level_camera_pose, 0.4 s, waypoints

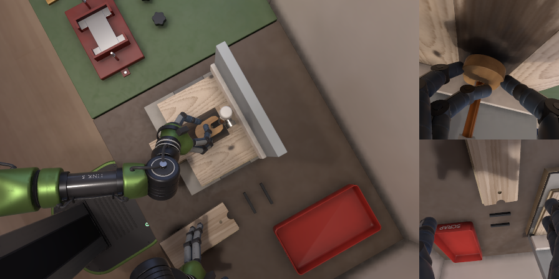R 6 734 -252, 28 94 19, -49 -3 87, 126, tips 0 -75 146, 12 74 147, -12 74 147. L -13 803 72, 57 77 30, -61 14 78, 25, tips 0 22 143, 12 -37 147, -12 -3 139. Base. Camera 1708, 1 100 5, 100 -1 0
R502683187528594519451497587126t500500500i500500500m500500500 L497701268557577530439514578025t500500500i500500500m500500500 B500500500

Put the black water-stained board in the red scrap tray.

R498684193528594519451497587123t500507502i500495501m500495501 L483687276557577530440514579010t500475490i500542486
